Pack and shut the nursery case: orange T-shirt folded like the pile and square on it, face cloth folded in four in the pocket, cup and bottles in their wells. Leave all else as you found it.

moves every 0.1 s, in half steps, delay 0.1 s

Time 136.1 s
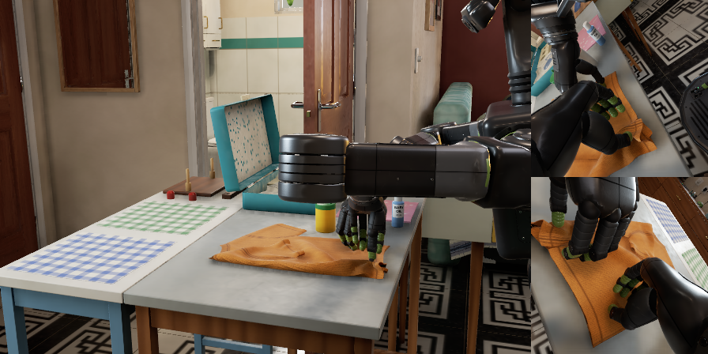C513 R554614569499600500404499472020t516529623i521564625m504564625r487559622l473561609e620569644 L555606538498600496472496404035t515478624i521428626m504428625r487428622l472426610e518543446

L487470489500482500500
L485472490500480500500
L483474488502478500500
L478474484502476500500
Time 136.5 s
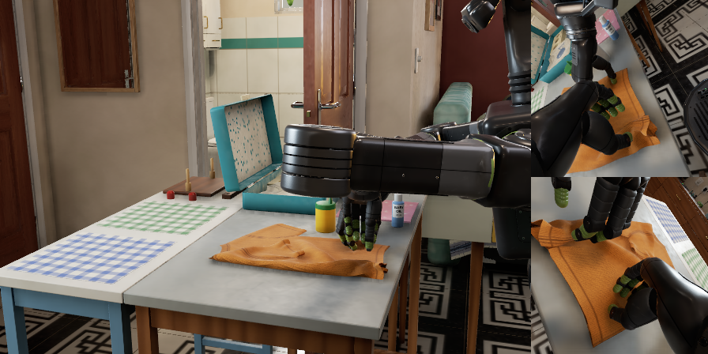C513 R554614569499600500404499472020t516529623i521564625m504564625r487559622l473561609e620569644 L552600536499600495485495401036t515478624i521427626m504428625r487427622l472426610e519540441

R504506500 L477476478504476500500e514486464
L477476476504474500500
R504504500m500501500 L475476477506472501500
L475476479506472501500
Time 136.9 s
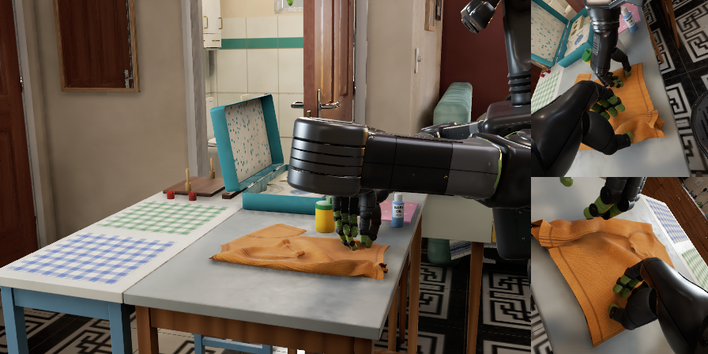C513 R554614569499600500404499472020t516529623i521564625m504564625r487559622l473561609e620569644 L547596532500600498503498400036t515478624i521427626m504428625r487427622l472426610e522538433

L484484486502482502500
L495492494500492500500
hold
hold
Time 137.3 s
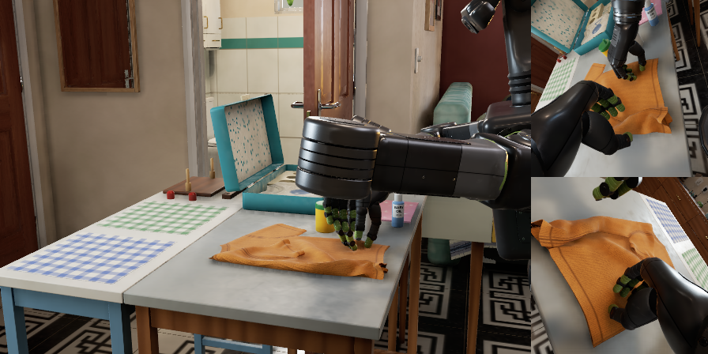C513 R554614569499600500404499472020t515529623i521564625m504564625r487559622l473561609e620569644 L544593529500600500514500401036t515478624i521427626m504428625r487427622l472426610e524538431

hold
L482498504500496500500i500501500m500501500
L464498506500492500500t500498500r500502500l500501500
L451498510500490500500t501494499i500503499m500502499
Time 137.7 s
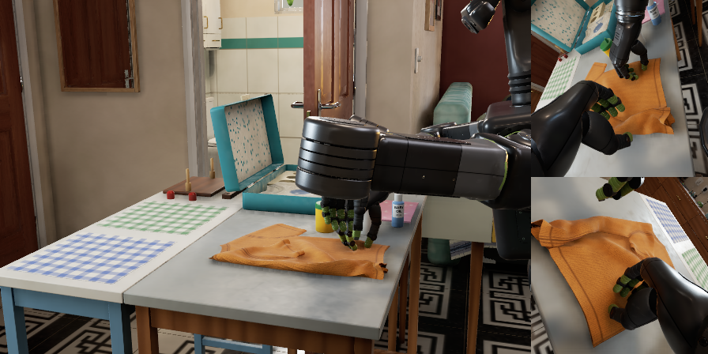C513 R554614569499600500404499472020t515529623i521564625m504564625r487559622l473561609e620569644 L541593530500600500516500401035t515478624i521428626m504428625r487428622l472426610e524538431

L447500512500488500500t500498500i500502500m500502500r500502500l500502500
L443500515500486502500t500496500i500503500e497496508
L439498515500484502500t500500501i500501500r500502500
L438496517500484502500t500498500i500501500l500502500
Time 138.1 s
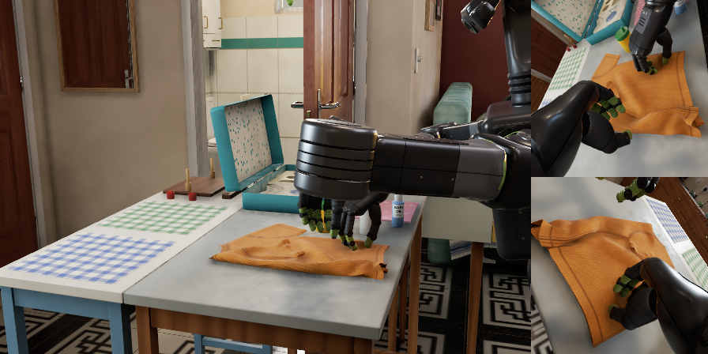C513 R554614569499600500404499472020t515529623i521564625m504564625r487559622l473561609e620569644 L529593533499600500525500403029t515474624i521431625m504430625r487430622l472427610e523538432

L438496519500484500500t500493498i500504499m500503499r500502500l500503500
L438498523500484500500t500498500i500501500m500501500
L437498527500482500500t500495499i500502500m500502500r500502500
L435502530500482502500t500503500i500499500m500499500e490496535
